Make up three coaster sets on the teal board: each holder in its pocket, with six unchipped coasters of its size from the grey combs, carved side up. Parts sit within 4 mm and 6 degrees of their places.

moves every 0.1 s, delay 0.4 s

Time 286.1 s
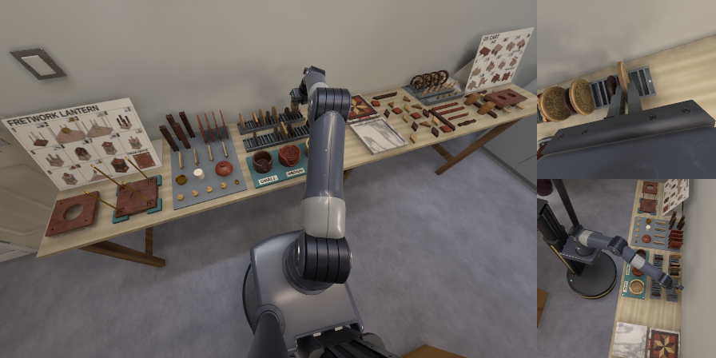C558 R538642460484585550595500531008e540571348 E488557

R504489481506494485500
R505495479506493485500
R505497478506492485500
R506498477505492485500
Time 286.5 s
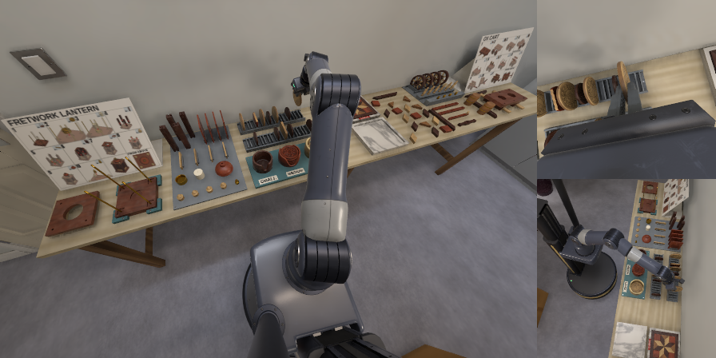C558 R539628455492582556592484536008e538558340 E488557

R506499477505491486500
R506499477506491487500
R507499477506491487500
R507499477505490486500
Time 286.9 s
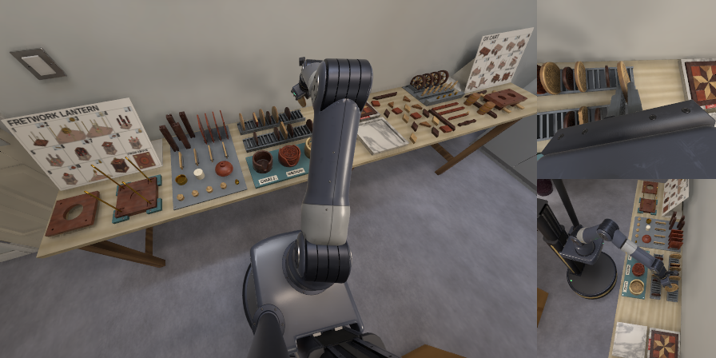C558 R541627446504578563581461543008e536548331 E488557

R508499477505490487500
R508500476506489488500
R508502475506488488500
R509503475505489488500
